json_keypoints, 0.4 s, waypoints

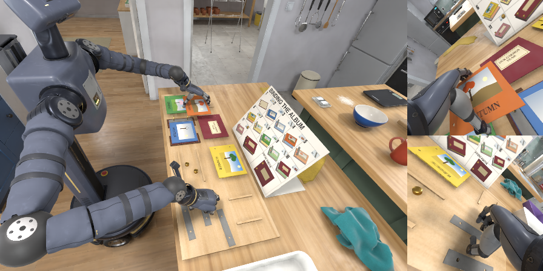R 488 -436 29, 1 0 -100, 100 5 1, 20, tips 17 22 106, 17 72 108, 6 44 74, -10 40 66, -21 39 60. L 572 134 66, 1 -2 -100, -100 -1 -1, 96, tips 16 23 117, 21 -119 117, 4 -119 119, -13 -119 115, -28 -108 100. Base. Camera 369 -740 725, 21 68 -71, 97 -22 7
{"right": {"points": [487.1, -435.9, 148.5, 467.6, -436.7, 28.4, 507.8, -434.9, 28.6], "thumb": [16.7, 22.3, 106.5], "index": [16.9, 71.6, 107.7], "middle": [6.4, 43.6, 74.0], "ring": [-9.8, 40.1, 66.0], "little": [-21.3, 39.0, 59.7]}, "left": {"points": [570.0, 136.2, 186.0, 513.7, 133.1, 65.2, 629.7, 134.4, 66.9], "thumb": [15.8, 23.0, 117.0], "index": [21.2, -118.9, 117.0], "middle": [4.0, -118.5, 118.9], "ring": [-12.6, -118.6, 115.1], "little": [-28.1, -107.5, 99.8]}, "base": [0.0, 0.0, 0.000]}

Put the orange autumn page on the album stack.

{"right": {"points": [487.0, -435.8, 148.4, 467.6, -436.7, 28.3, 507.9, -434.9, 28.6], "thumb": [16.5, 22.0, 106.9], "index": [16.9, 71.5, 107.7], "middle": [6.4, 43.6, 74.1], "ring": [-9.9, 40.8, 65.6], "little": [-21.1, 39.0, 59.7]}, "left": {"points": [504.7, 43.8, 186.2, 447.6, 38.7, 65.9, 563.6, 39.2, 66.8], "thumb": [12.6, 20.5, 116.9], "index": [21.0, -110.7, 120.5], "middle": [4.7, -113.6, 120.6], "ring": [-12.6, -114.1, 117.4], "little": [-28.1, -107.9, 99.3]}, "base": [0.1, 0.0, 0.000]}
